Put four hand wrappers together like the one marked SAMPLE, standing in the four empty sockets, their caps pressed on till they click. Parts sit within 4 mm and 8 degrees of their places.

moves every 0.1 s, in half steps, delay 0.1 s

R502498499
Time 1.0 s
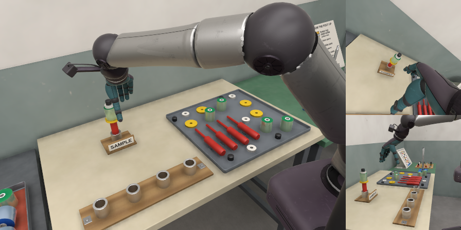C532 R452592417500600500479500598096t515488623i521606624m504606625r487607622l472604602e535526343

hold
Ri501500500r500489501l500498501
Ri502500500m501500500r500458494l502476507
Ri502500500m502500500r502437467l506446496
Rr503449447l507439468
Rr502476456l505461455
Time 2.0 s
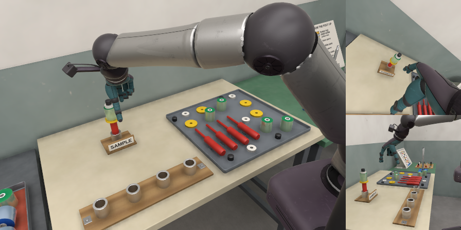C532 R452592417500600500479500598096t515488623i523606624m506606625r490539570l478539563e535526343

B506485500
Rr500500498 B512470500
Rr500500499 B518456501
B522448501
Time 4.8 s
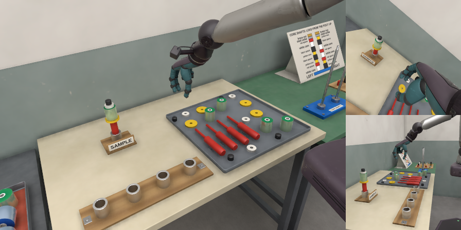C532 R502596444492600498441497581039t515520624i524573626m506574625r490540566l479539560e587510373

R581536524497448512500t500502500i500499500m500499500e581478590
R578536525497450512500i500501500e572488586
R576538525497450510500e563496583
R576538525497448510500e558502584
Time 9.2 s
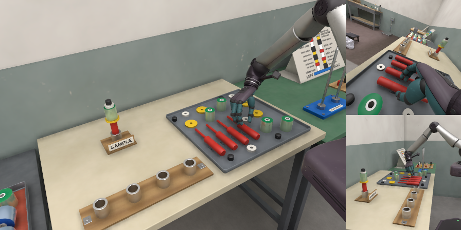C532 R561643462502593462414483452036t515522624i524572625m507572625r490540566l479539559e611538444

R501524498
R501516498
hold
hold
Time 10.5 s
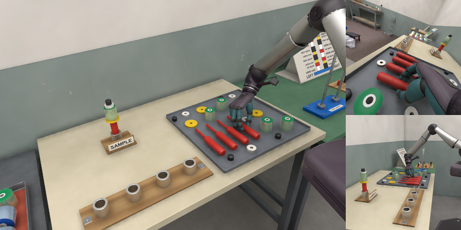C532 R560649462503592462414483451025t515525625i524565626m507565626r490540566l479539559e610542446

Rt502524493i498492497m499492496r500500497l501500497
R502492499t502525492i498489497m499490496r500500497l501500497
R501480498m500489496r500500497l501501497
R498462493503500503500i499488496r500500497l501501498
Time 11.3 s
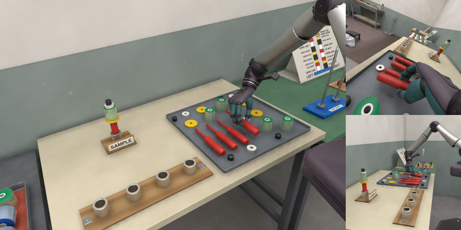C532 R558641460501594466416483449022t515528624i524565625m507565625r490540559l479540554e611537443

R405430423530498512500
R393438413531498515500
R386444409531498517500r500501499l500501499
R384452407531498517500
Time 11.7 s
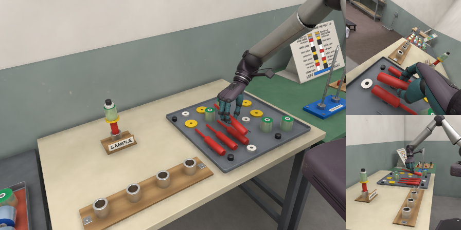C532 R543630450495598481417486446022t515528624i524565625m507565625r490541557l478541552e608524431

R382456406531498517500
R383460404531498517500r500502499e475464433
R383464402533498517500
R383464402533498517500
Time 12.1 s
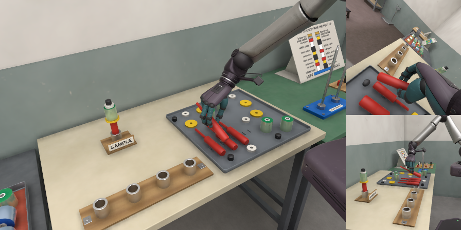C532 R524624436487599497419488443022t515528624i524565625m507565625r490542556l478542551e605517421

R383464404531498517500
R380462408530498518500
R380462408530498518500
R380460406530498518500
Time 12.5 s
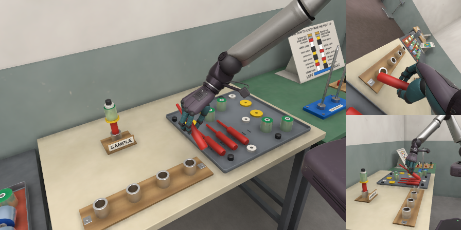C532 R505619422478597514421491440022t515528624i524565625m507565625r490543556l478542551e601514412

R385458405532500519500
R385458405532498519500
R387458405532498519500
R385460405530498520500
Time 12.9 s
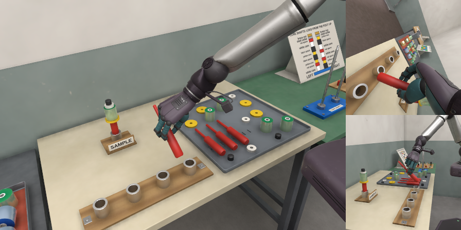C532 R486613409470591529422494438022t515528624i524565625m507565625r490543556l478542551e593514405

R381462404530498520500
R380464406530498520500
R380466406530498520500
R380468406530498520500
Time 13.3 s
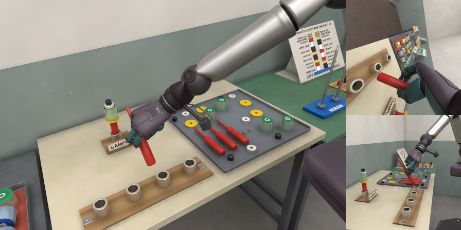C532 R467607395461582542423496436022t515528624i524565625m507565625r490543556l478542551e582515391

R382472406530498520500
R384480407532498521500
R391494411530498518500
R405516421528498518500
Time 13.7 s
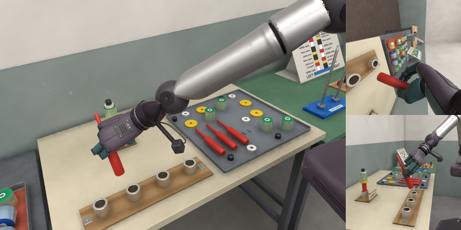C532 R449603381453570554424498435022t515528624i524565625m507565625r490543556l478542551e571521370

R426534437523498516500
R453546458517498513500
R475548479
R492542492
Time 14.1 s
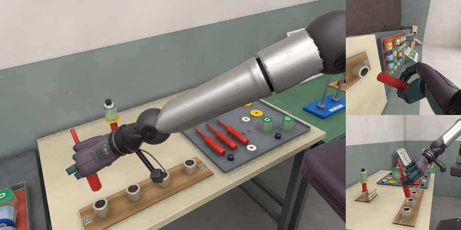C532 R437608372447559561424500435022t515528624i524565625m507565625r490543556l478542551e563532354

R498532499t504523492r499500500
R501520502
R503512503
hold
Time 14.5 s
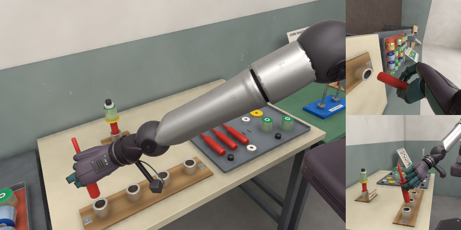C532 R436613371446558561425500434022t516528624i524565625m507565625r490543556l478542551e560535353

R504504501
hold
hold
R502500501
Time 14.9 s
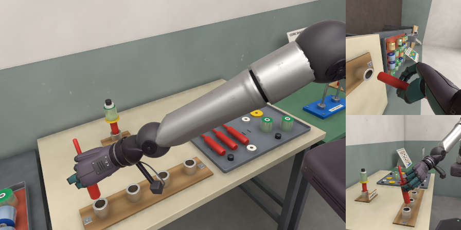C532 R436614371446558561425500434022t516528624i524565625m507565625r490543556l478542551e560536353

Rt501523492
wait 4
R503498503
hold
hold
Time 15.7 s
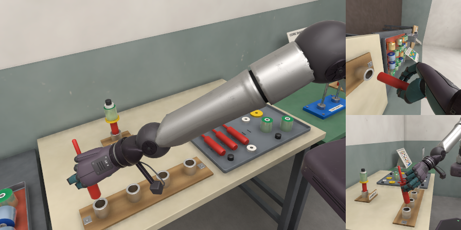C532 R436614371446558561425500434022t516528624i524565625m507565625r490543556l478542551e559536353

hold
hold
R504508501502500501500
R506518502504500501500e490508506
R508532502e487512509
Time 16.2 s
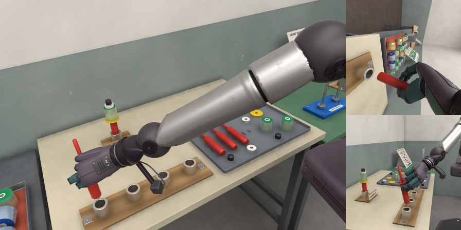C532 R436614372446558562425500434022t516528624i524565625m507565625r490543556l478542551e559536354

R505538503504500501500e484516512
R505538505
R501532504
R501526502503500503500
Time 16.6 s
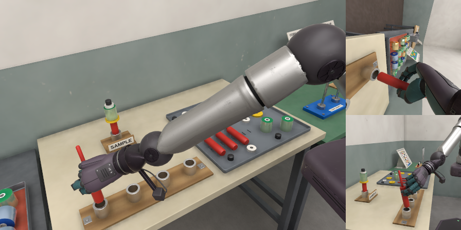C532 R437620372446556563425501434022t516528624i524565625m507565625r490543556l478542551e558537355

R504522501507500506500
R508524494515500512500
R514526487520500518500
R517534482523500521500
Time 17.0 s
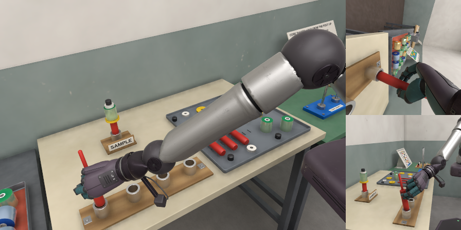C532 R437624372444551565425501434022t516528624i524565625m507565625r490543556l478542551e556539356

R519542482521500520500
R514542487
R508538492
R505526497505500503500
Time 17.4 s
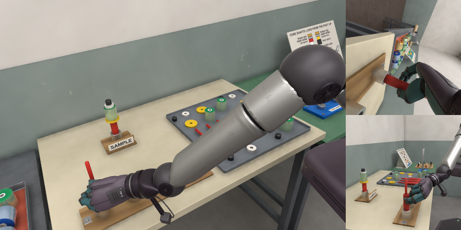C532 R439630370440539570424500434022t516528624i524565625m507565625r490543556l478542551e554544350

R504518499
hold
hold
hold
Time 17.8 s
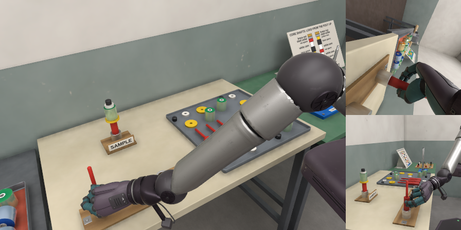C532 R439632370439537570424501435022t516529624i524565625m507565625r490543556l478542551e553547349

hold
Rt500512497i499494498m499494498
Rt500499500i500499500m500499500
R504496499t500498500i500502500m500502500
R505494497500498500500t500496500i500504500m501504500
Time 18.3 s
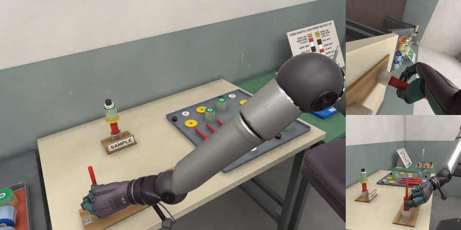C532 R439633370439537570424501435024t516527624i524566626m506566625r490543556l478542551e553547349

R511490490t500494500i500507500m500507500r500499502l500499501
R521484485498500499500t499494500m500506500r501497503l500500503
R540474482493500496500t499497500i500503500r500498506l500499504
R562466486486502490500m500501500r500499504
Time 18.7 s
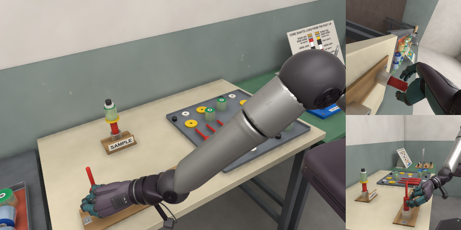C532 R441631368439538570425501434037t515521624i524573626m507573625r490541558l478541553e554545349

R587462509477502484500r500500503l501497504
R600464529472502480500r500500502l501498503
R582476533477502484500r500500502l501499503
R552486522r500500502
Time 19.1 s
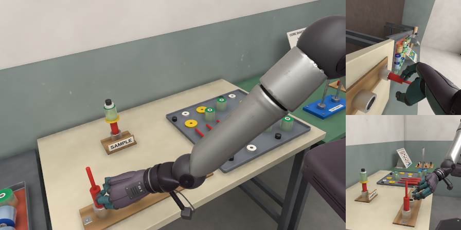C532 R454626369443550565424499435037t515521624i524573625m507573625r490540563l478539558e561534353

Rr500500502
Rr500500502l500500501
hold
Rr500500501
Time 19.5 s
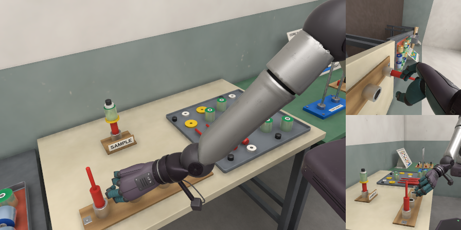C532 R458626371445554563424499435037t515521624i524573625m507573625r490540565l478539559e565528358

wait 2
R533494530488500492500
R567490557477502486500
R599488587466502479500
R609490596463502477500
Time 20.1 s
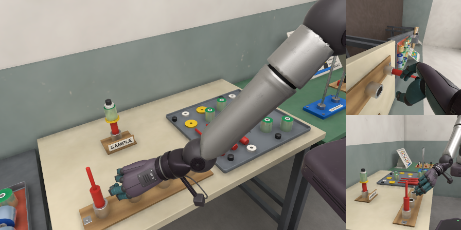C532 R461625374447558561424499435037t515521624i524573625m507573625r490540566l478539560e566525363

R606492597463502477500
R599494593464502478500
R592494589466502479500
R589492586468502479500
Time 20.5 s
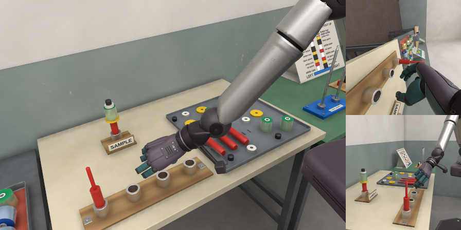C532 R478625388455575549423495437037t515521624i524573625m507573625r490540566l478539560e577517386

R587490584470502482500
R587490584470502482500
R587490585469502483500
R592492591465502482500
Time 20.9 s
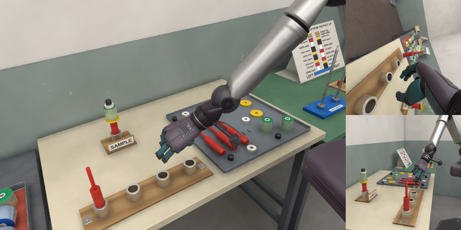C532 R491625400465586536421494438037t515521624i524573625m507573625r490540566l478539560e591517410

R597490601463502482500
R604488607462502481500
R607488612460502481500
R609488612458502480500
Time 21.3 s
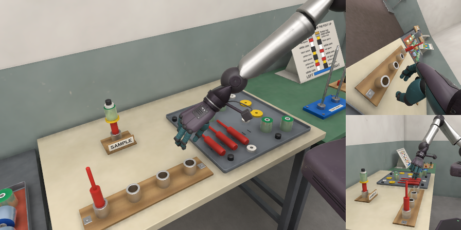C532 R506625415474595520420491441037t515521624i524573625m507573625r490540566l478539560e611527434

R611490613458502478500
R609490612458502478500
R607494610458502480500
R606504607458502480500
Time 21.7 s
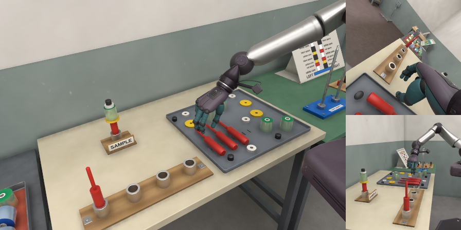C532 R523624431485599500418488444037t515521624i524573625m507573625r490540566l478539560e632540447

R604514605458502480500
R600528599460502481500
R590544588461502483500
R573556567467502485500
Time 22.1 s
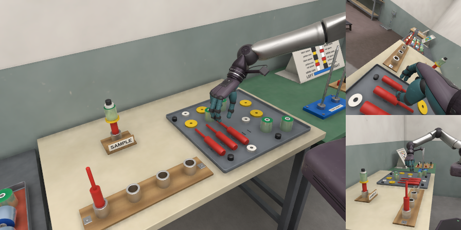C532 R539625447495598478416484449037t515521624i524573625m507573625r490540566l478539560e642551451

R550564545476502489500
R529560524484500491500
R514550510
R505538503497500497500
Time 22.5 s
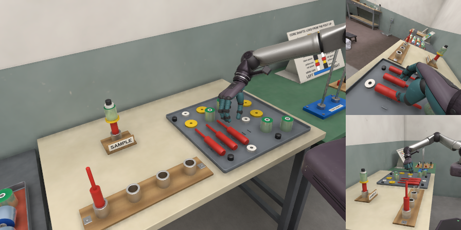C532 R548634455501593464414482452037t515521624i524573625m507573625r490540566l478539560e644560455

R502526501
R501516498
hold
hold
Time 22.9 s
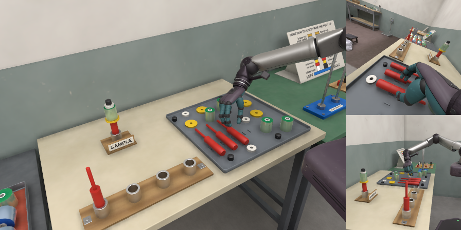C532 R549639456502592462414482452037t515521624i524573625m507573625r490540566l478539560e643564456

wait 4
R501498498
hold
hold
R501508496
R503518497
R503534497
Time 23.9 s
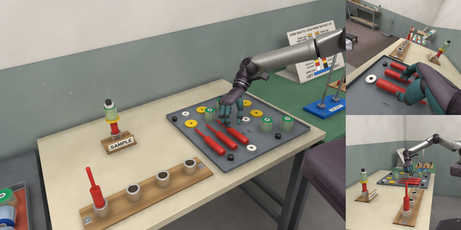C532 R548639456502593462414483452037t515521624i524573625m507573625r490540566l478539560e643564456

R503542497
R501542498
R501536498
R501526498
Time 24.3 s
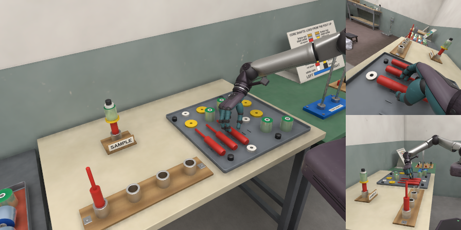C532 R549645455502592462414483452037t515521624i524573625m507573625r490540566l478539560e642567457

R502518499
hold
hold
hold
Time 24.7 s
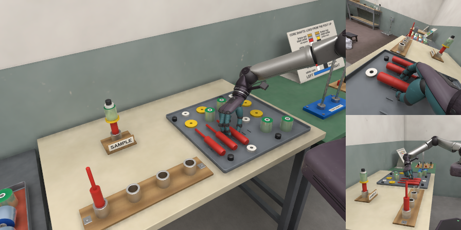C532 R548649456502592462414483452037t515521624i524573625m507573625r490540566l478539560e642569458

hold
Rt500504500i500495500m500495500
R501500498500498500500
Ri500495500m500495500
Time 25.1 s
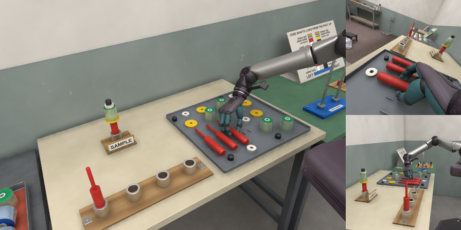C532 R549649456502593462414483452033t515523624i524571626m507571625r490540566l478539560e642569458

Rt499503500i500494500m500495500
R502498499500498500500t499503500i500495500m500495500
Rt499503500i500497500m500495500
R502498501t500501500m500499500
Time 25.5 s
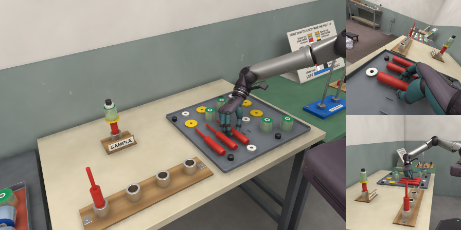C532 R549649455503592462414483451025t515525624i524565626m507565626r490540566l478539560e641569458

R500498500500498500500t501510498i499494498m499496498r500500499l501500499
R500492500t502519495i499490497m499492496r500500497l501500497
R501480498t502525492i498487496m499489495
R498462493505498503500r500500497l501500497
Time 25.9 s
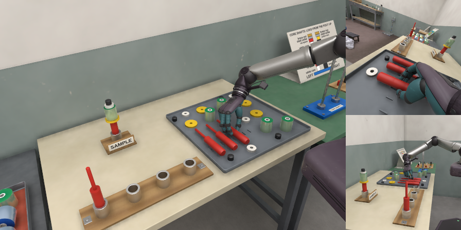C532 R549649456503592462415483451023t515527624i524564625m506564625r490540564l479539558e641569458

R495448488507498504500t502524492i498487496m500488496r500500497l501501497
R495456488507498504500
Rr500500497l500500498
Rm499488495r500501497l500500498
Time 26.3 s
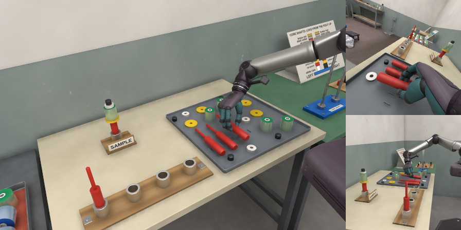C532 R548642455502594465416483449022t515527624i524564625m507564625r490540561l479540554e642565457

R501494498
hold
Rt503524492r500501498l500501499
R497494495502500501500
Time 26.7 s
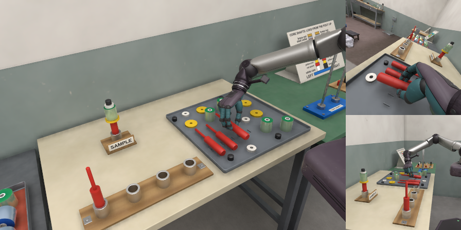C532 R548641454502594465416483449022t515527624i524564625m506564625r490541558l479540553e642564456

R479472480511500505500
R455448461522498510500r499501499l500501499
R430430438533496515500
R411428422538494519500
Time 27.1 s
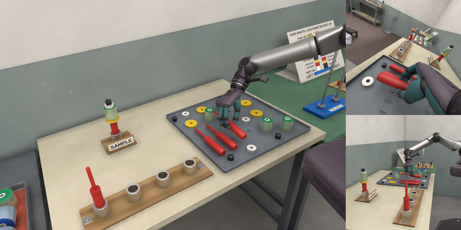C532 R544637452499596472416484448022t515527624i524564625m506564625r490542556l478541551e642561455

R398434410542494522500
R391444404541494524500
R388452399541494524500
R384456398541494524500
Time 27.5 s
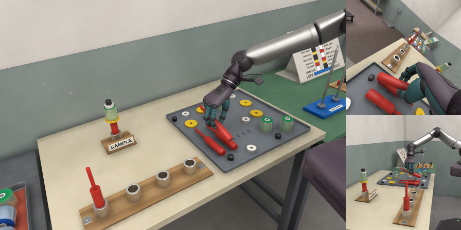C532 R527628439490599493420487442022t515527624i524564625m506564625r490542556l478541551e635549451

R385458397541494525500
R387458397541494525500
R389460398541492525500
R389460398541492525500
